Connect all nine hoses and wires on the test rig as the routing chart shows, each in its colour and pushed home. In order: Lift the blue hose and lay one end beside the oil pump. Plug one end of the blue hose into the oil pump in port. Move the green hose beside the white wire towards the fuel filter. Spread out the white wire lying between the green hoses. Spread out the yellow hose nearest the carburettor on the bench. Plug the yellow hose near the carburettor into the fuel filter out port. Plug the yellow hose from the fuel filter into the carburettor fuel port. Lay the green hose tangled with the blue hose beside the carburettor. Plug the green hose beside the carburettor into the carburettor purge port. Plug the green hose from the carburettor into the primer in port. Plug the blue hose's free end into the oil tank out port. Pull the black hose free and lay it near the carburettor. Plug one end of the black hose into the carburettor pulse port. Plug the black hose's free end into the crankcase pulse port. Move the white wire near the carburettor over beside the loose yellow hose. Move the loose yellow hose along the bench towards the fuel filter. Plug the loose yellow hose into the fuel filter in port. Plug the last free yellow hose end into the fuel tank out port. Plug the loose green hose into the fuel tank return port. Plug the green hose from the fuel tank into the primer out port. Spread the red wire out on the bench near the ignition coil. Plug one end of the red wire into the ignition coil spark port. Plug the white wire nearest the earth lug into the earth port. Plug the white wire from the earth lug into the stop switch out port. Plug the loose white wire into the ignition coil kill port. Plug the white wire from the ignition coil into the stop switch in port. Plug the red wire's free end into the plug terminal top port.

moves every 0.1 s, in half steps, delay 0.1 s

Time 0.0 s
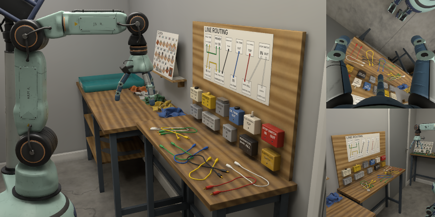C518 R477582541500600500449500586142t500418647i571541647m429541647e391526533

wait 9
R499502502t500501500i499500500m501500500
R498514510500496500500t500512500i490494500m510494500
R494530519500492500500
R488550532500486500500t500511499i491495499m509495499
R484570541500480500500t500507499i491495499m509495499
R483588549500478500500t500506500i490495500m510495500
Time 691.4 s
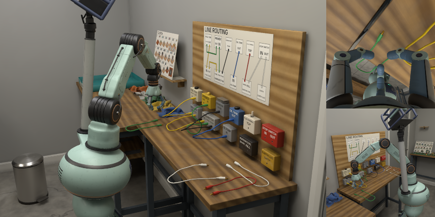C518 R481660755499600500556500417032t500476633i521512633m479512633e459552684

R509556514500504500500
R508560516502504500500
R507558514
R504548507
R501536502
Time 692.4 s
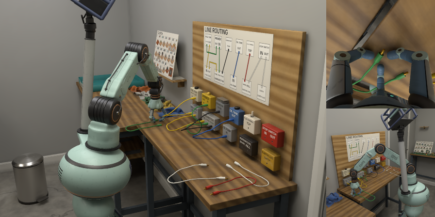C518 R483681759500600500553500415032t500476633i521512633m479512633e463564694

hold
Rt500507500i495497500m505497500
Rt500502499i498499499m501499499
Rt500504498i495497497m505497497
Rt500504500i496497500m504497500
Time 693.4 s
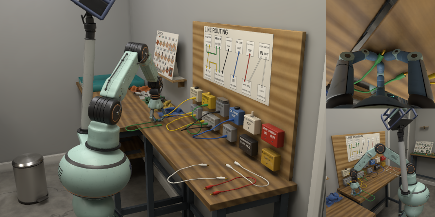C518 R483681759500600500553500415017t500483633i515509633m487508633e463564694

Rt500508496i491495494m508495494
Rt500509495i489493492m510494493
Rt500507497i494495496m507495495
Rt500506497i498496498m505495496
hold
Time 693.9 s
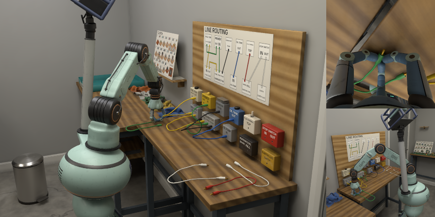C518 R483681759500600500553500415011t500485631i509508630m490508631e463564694

Rm504494496
R500498500
R500486500i500495499m503493496
R500474500
R499466498500498500500
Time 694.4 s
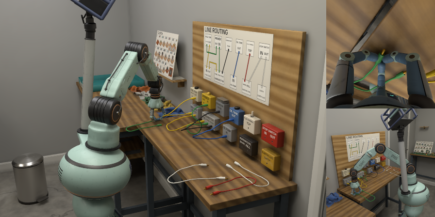C518 R483680759500600500553500415011t500485631i509508630m490509631e463563693

R497458497
R495446495500498500500
R494436492500496498500
R491430487501496496500
R491428486504496493500i501496499
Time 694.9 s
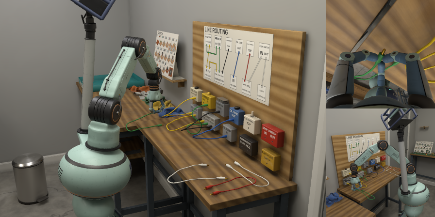C518 R482665757501600501555500417011t500485631i509508631m489508631e460556688

R494424484507496489500
R494422484509498488500
R496424485509498488500
R498424483507496487500
R500424482508496485500
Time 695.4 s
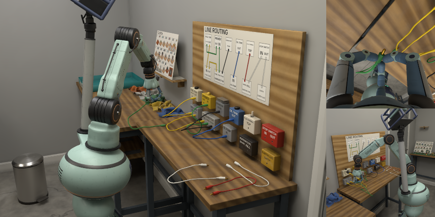C518 R480646753510599508557501418011t500485631i510508631m490508631e454543674

R500424482510498486500
R501424480510498486500i502496500m503493496
R503424480510498486500
R505426479510498486500
R508426475509498488500
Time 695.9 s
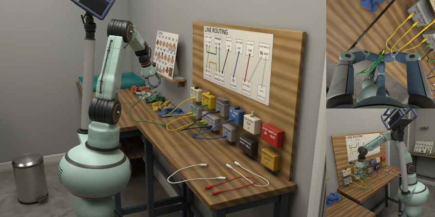C518 R481625749523596518559501420011t500485631i510508631m490508631e448534659

R509426471509498488500
R507426471507498487500
R509428469507498489500
R512432468507498489500
R514434466509498490500
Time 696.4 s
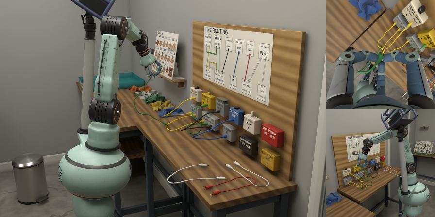C518 R484603740534590527561500421011t500485631i510507631m490508631e444528642

R514432468509498490500
R512430468507498489500
R510430467507500489500
R510430467509500490500
R512430468509498490500
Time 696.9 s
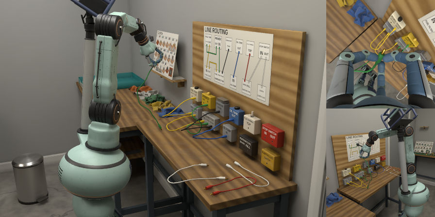C518 R487586732542584534563500422011t500485631i511507631m490508631e440527627

R514430466507498489500
R516432467507498489500
R514438468507498489500
R511446470506500491500
R508458477506500493500
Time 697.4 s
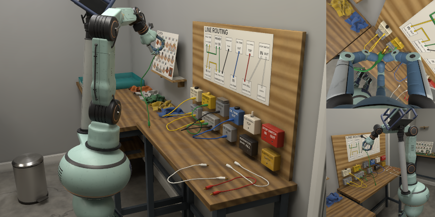C518 R491567724549577541564500423012t500485632i511508632m489508631e437527615

R504472484
R502486492500500498500
hold
hold
hold
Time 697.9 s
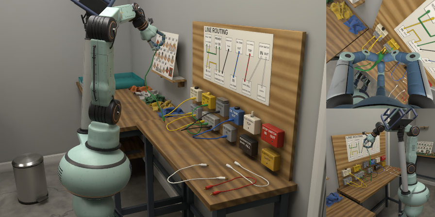C518 R492561720551574543564500423012t500485632i511508632m489508631e435527611

hold
hold
hold
hold
hold
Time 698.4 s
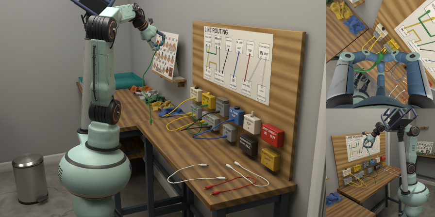C518 R492561720551574543564500423012t500485632i511508632m489508631e435527611

hold
hold
hold
hold
hold
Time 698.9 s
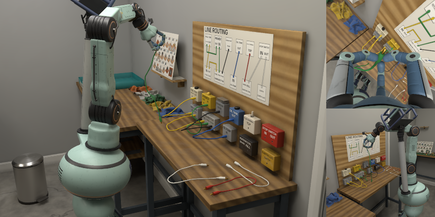C518 R492561720551574543564500423012t500485632i511508632m489508631e435527611

hold
hold
hold
hold
hold
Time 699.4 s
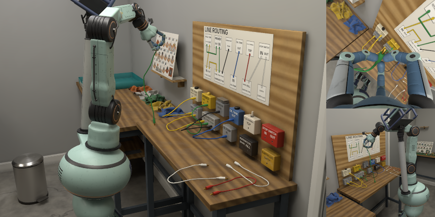C518 R492561720551574543564500423012t500485632i511508632m489508631e435527611

hold
hold
hold
hold
hold
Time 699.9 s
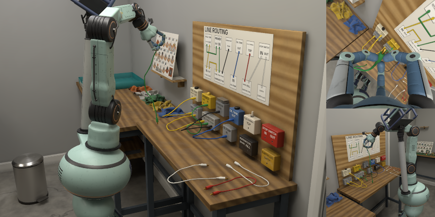C518 R492561720551574543564500423012t500485632i511508632m489508631e435527611

hold
hold
hold
hold
hold
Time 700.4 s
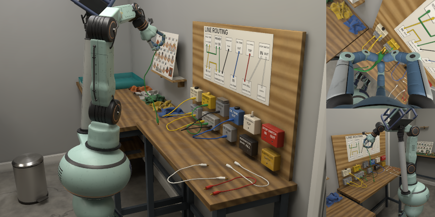C518 R492561720551574543564500423012t500485632i511508632m489508631e435527611

Rt500506497i501495499
hold
hold
hold
hold
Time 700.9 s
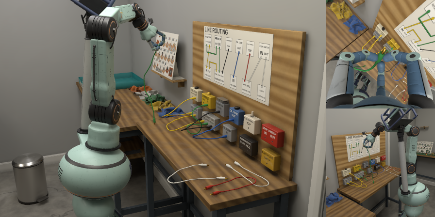C518 R492561720551574543564500423012t500485632i512507632m489507631e435527611

hold
hold
hold
hold
hold
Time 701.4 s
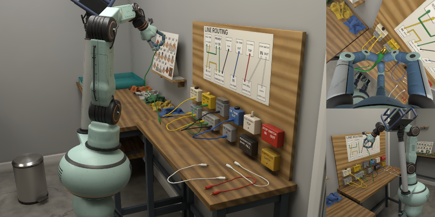C518 R492561720551574543564500423012t500485632i512507632m490507631e435527611

hold
Ri497496497m503497497
hold
hold
hold
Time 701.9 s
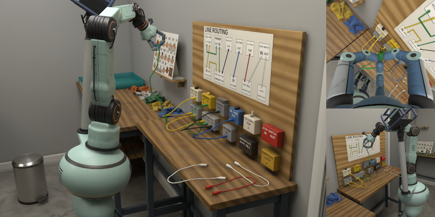C518 R492561720551574543564500423011t500487632i515506632m489504630e435527611

hold
Ri494496496m503499498
hold
hold
hold
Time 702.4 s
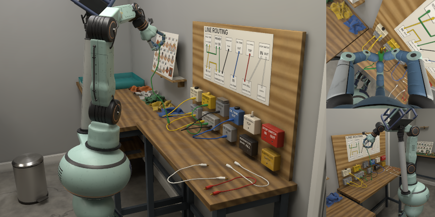C518 R492561720551574543564500423011t500487632i515506632m490504630e435527611

hold
Rt500504497m502500499
hold
hold
Ri493496495
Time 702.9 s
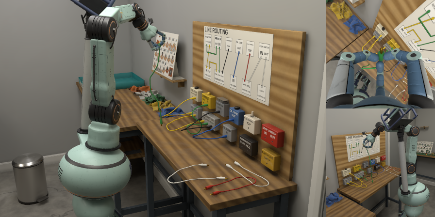C518 R492561720551574543564500423011t500487632i515506632m490504630e435527611

hold
hold
hold
hold
hold
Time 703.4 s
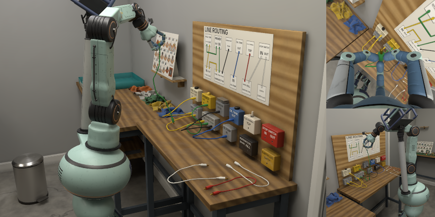C518 R492561720551574543564500423011t500487631i514507632m490505630e435527611

hold
hold
Rt500503498m502501500
hold
hold
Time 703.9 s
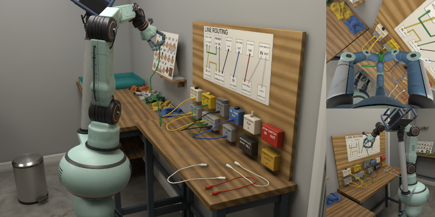C518 R492561720551574543564500423011t500487631i513507631m490505630e435527611

hold
hold
hold
hold
hold
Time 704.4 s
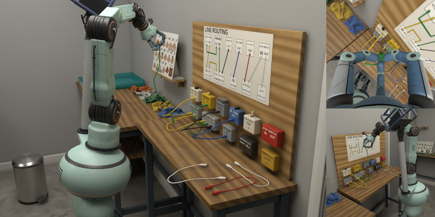C518 R492561720551574543564500423010t500486632i513507631m490506631e435527611

hold
hold
Rt500504497m502499498
hold
hold
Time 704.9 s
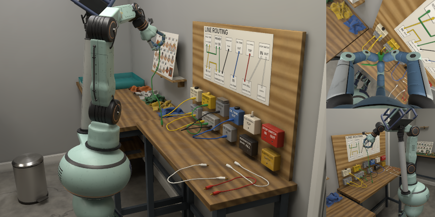C518 R492561720551574543564500423010t500486632i512507631m490506631e435527611

hold
hold
hold
hold
hold
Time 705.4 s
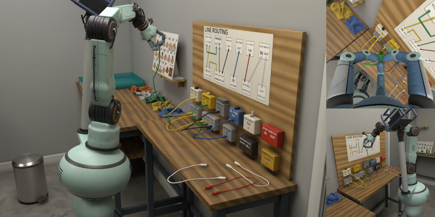C518 R492561720551574543564500423010t500486632i512507631m490506631e435527611

hold
hold
hold
hold
hold
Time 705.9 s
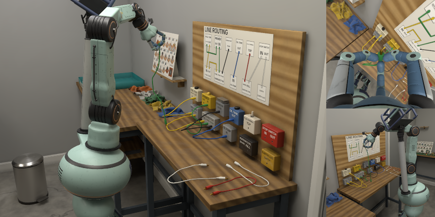C518 R492561720551574543564500423010t500486632i512507631m490506631e435527611

hold
hold
hold
hold
hold
